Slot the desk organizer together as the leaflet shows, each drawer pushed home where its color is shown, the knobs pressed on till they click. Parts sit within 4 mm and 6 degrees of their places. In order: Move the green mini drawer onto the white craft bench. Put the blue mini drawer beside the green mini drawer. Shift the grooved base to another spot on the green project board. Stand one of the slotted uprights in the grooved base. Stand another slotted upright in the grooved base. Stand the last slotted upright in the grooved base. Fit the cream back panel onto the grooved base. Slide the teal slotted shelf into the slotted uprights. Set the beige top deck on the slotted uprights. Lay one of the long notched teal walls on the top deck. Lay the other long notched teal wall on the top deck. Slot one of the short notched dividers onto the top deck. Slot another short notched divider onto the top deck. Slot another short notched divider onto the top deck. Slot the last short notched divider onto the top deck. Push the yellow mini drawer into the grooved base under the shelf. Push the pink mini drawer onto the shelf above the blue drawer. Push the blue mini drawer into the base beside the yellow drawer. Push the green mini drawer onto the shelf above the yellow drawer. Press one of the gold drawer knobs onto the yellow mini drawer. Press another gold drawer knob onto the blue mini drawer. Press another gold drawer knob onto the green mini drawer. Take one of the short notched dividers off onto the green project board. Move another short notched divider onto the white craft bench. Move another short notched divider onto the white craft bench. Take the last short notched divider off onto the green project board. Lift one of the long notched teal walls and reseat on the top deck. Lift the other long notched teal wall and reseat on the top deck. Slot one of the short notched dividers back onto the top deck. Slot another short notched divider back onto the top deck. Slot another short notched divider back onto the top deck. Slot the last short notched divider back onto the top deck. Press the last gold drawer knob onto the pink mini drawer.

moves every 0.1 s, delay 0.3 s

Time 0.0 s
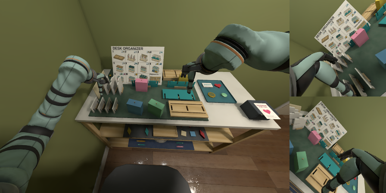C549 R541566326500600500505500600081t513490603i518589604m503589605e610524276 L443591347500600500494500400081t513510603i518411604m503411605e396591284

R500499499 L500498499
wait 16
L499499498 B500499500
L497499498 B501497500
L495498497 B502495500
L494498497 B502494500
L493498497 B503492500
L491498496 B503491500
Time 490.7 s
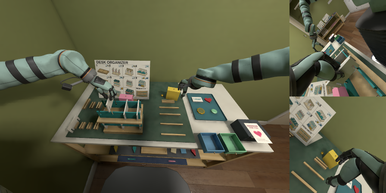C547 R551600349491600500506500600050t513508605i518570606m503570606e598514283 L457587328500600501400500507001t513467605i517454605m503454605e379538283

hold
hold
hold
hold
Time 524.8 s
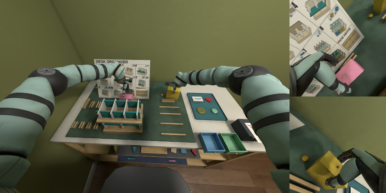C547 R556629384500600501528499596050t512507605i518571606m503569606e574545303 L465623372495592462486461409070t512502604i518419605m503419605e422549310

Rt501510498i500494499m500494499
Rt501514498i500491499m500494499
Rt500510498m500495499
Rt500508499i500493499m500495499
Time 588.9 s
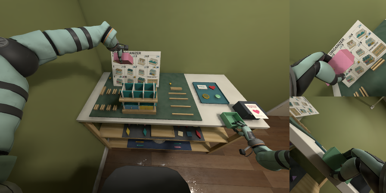C547 R645651318502570572502428570016t513526604i518554605m503554605e625570254 L463572394500600509494509401010t513473604i518451604m504450603e416528306

R499497499
R499496499
R499496499
hold
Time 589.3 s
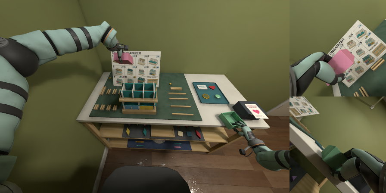C547 R645651318502570571502428570010t513529603i518550603m503552604e625570254 L463572394500600509494509401010t513473604i518451604m504450603e416528306

hold
hold
hold
hold
R499495499
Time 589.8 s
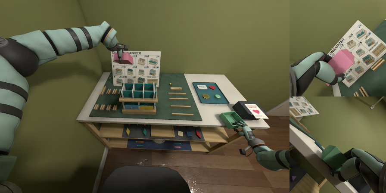C547 R644651318502570571502428570010t513528603i517550604m503552604e625570253 L463572394500600509494509401010t513473604i518451604m504450603e416528306

R499493498
R498490498
R494486498
R489483497
R482482497500501500500
R474482497500502500500
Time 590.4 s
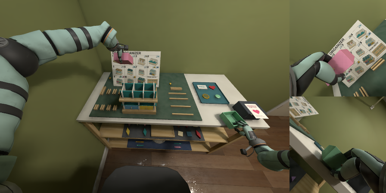C547 R644649318502570571502429570010t513528603i517550604m503552604e626568253 L463572394500600509494509401010t513473604i518451604m504450603e416528306

R467483497501502500500
R461484496501503500500
R457486496500503501500e500490500
R455487497500503501500
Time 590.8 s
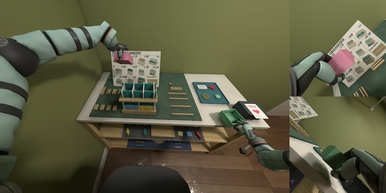C547 R637642317504570571504429570010t513528603i517550604m503552604e628559250 L463572394500600509494509401010t513473604i518451604m504450603e416528306

R455488498
R455491498500502500500
R454491499500502500500
R454493499501501500500
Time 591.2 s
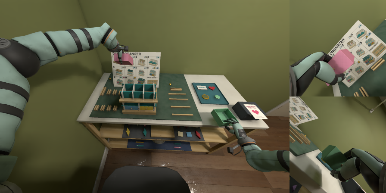C547 R622638317507570571507429570010t513528603i517550604m503552604e629555249 L463573394500600509494509401010t513473604i518451604m504450603e417528307

R454495499501501500500e493515517
R454495499500502501500e491518520
R454495500e490521519
R454495499500501500500e488524518
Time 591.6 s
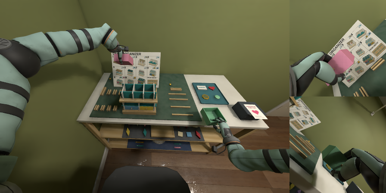C547 R600634317510570571510429569010t513528603i517550604m503552604e628558251 L463573394500600509494509401010t513473604i518451604m504450603e417528307

R454493499e485525518
R453494499501501500500e482528519
R454495499501502500500e478531519
R455495500
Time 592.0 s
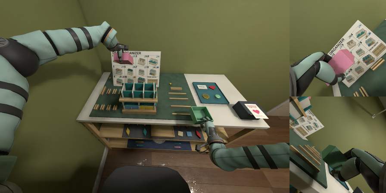C547 R582632317511570570512429569010t513528603i517550604m503551604e624566259 L463572394500600509494509401010t513473604i518451604m504450603e417528306

R454495501500501500500
R455495500500501500500
R456494499
R457494498e468528510
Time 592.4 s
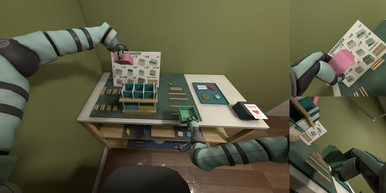C547 R560630318513570570514429569009t513529603i517550604m503551604e615580267 L463573394500600509494509401010t513473604i518451604m504450603e417528307

R458495499501501500500e466526510
R458498500
R458499500i501497500m500498499
R458499500
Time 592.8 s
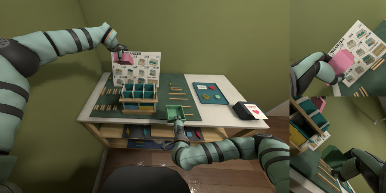C547 R540629318514570570515429569009t513529603i517550604m503551604e602594272 L463573394500600509494509401010t513473604i518451604m504450603e417528307

R459499500e463515506
R461498500e463510507
R463498500
R468498500
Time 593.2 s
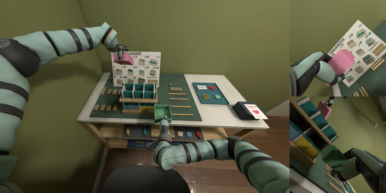C547 R522629319515570570515429568009t513528603i518550604m503551603e586605273 L463573394500600509494509401010t513473604i518451604m504450603e417528307

R475498500
R484498500
R490498499
hold
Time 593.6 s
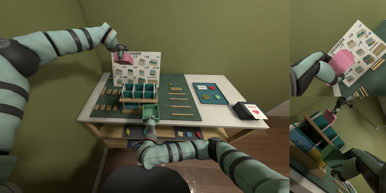C547 R506629320515570570515428568009t513528603i518550604m503551603e570610275 L463573394500600509494509401010t513473604i518451604m504450603e417528307

hold
R500498499
hold
hold
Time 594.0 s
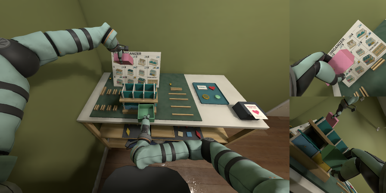C547 R501629320515570570515428568009t513528603i518550604m503551603e565611275 L463573394500600509494509401010t513473604i518451604m504450603e417528307

R501498500499501501500
R501498501498502501500e498502498
R501498502498502501500e497504495
R501498503498502501500e497504495
R501498503
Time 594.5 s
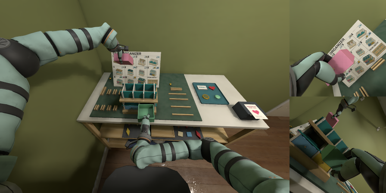C547 R500629321515570570516429568009t513528603i518550604m503551603e565611275 L463573394500600509494509401010t513473604i518451604m504450603e417528307

R501499504500501500500
R501499505
R501498505
R501498504
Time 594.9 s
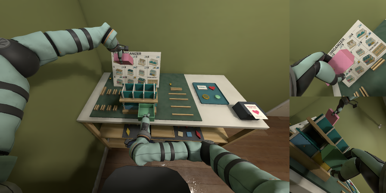C547 R501629322516573567519431570009t513528603i518550604m503551603e564613273 L463573394500600509494509401010t513473604i518451604m504450603e417528307

R501498502
hold
hold
hold
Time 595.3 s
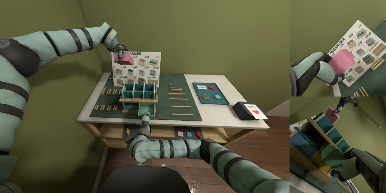C547 R501629325516572567519431570009t513528603i518550604m503551603e564612275 L463573394500600509494509401010t513473604i518451604m504450603e417528307

hold
R501499499
R502499499
hold
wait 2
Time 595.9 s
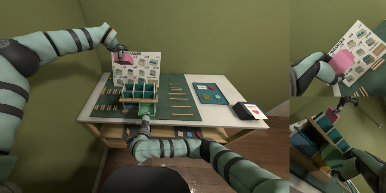C547 R501629325516572567519431570009t513528603i518550604m503551603e564611275 L463573394500600509494509401010t513473604i518451604m504450603e417528307

hold
R500498499501500501500
hold
R500498499501499501500
R500498500
R501498502
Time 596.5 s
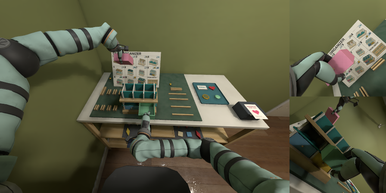C547 R501629325516572567520431569009t513528603i518550604m503551603e565611275 L463573394500600509494509401010t513473604i518451604m504450603e417528307

R501498503
R501499504
R501499504
R501498504
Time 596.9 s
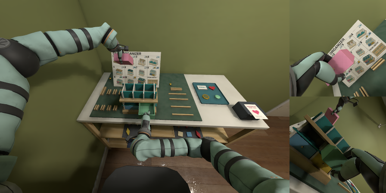C547 R501629326515572568519430569009t513528603i518550604m503551603e565611276 L463573394500600509494509401010t513473604i518451604m504450603e417528307

R501498504t502509497
R501498504
R501498505500500501500
R501498505e500494507
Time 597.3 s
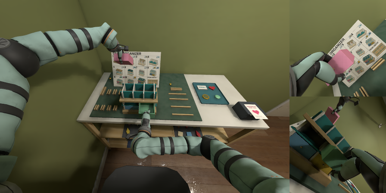C547 R501629328515572568519431569010t513528603i518550604m503551603e565610277 L463573394500600509494509401010t513473604i518451604m504450603e417528307

R501498505e499494507
R501499505
R501499504
R501498504
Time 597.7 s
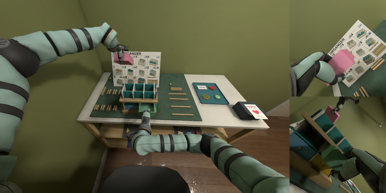C547 R502629331514572568520431569010t513528603i518550604m503551603e565608279 L463573394500600509494509401010t513473604i518451604m504450603e417528307

R501499504
R501499505
R501498505
R500498505i499496498
